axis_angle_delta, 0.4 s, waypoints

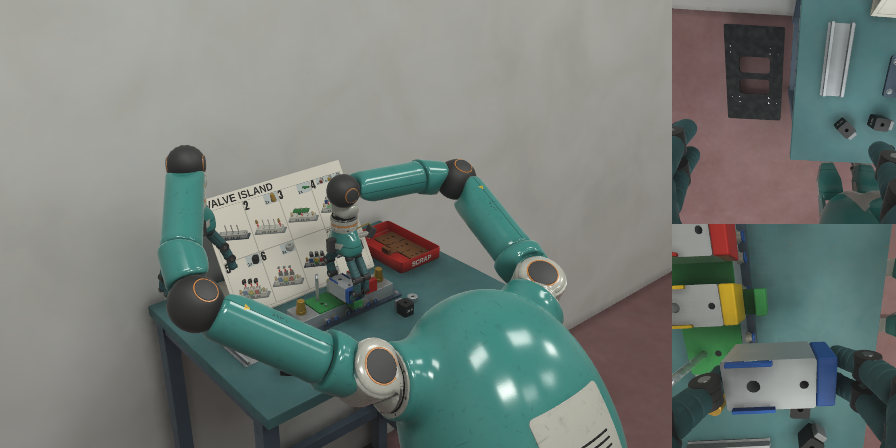R 433 10 124, -1 0 -100, -100 0 1, 70, tips 0 -46 145, 12 41 146, -12 40 146. L 470 346 262, 0 0 -100, 0 -100 0, 126, tips 0 75 145, 12 -74 147, -12 -74 147. Base. Camera -750 920 1007, 72 -54 -44, -61 -79 -3

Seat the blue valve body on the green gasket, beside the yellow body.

right position: 7.0 0.9 4.1; rotation: 0.07 -0.68 -0.73 0.6; gripper: 5.5; thumb: 0.0 2.9 -0.6; index: 0.0 -2.4 -0.4; middle: 0.0 -2.3 -0.4
left position: 0.0 0.0 0.0
base: 0.0 0.0 0.0
